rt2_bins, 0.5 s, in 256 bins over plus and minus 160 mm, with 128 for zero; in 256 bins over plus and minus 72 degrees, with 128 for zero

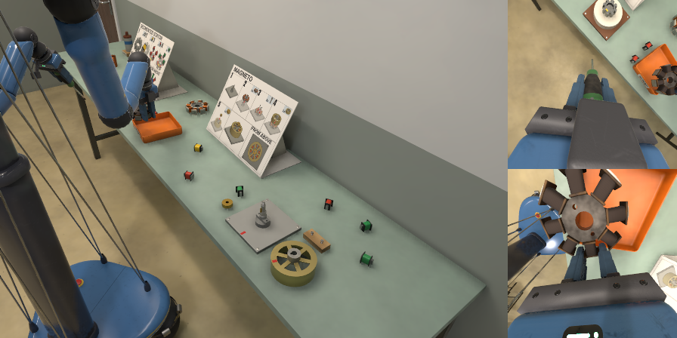R 483 -88 111, 0 -1 -100, 92 -40 0, 26. L 450 244 240, 52 -1 -85, 0 -100 1, 30. Base. Camera -685 -896 836, 77 24 -59, 30 -95 1

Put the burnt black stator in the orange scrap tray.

0 128 128 128 128 128 128 255 128 128 128 128 128 128 254 134 138 129
